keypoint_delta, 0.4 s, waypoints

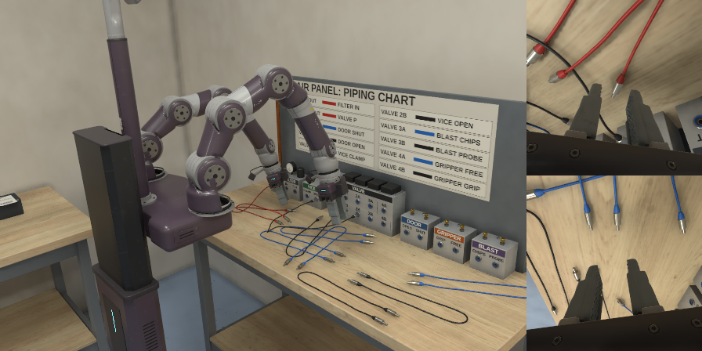R 198 659 1408, 20 97 -15, 62 -1 78, 32. L 37 746 1794, 28 96 -5, 17 1 99, 32. Base. Camera 802, -2 34 94, 100 6 0

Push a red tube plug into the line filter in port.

R500500500 L515542509501501491489501494 B500500500
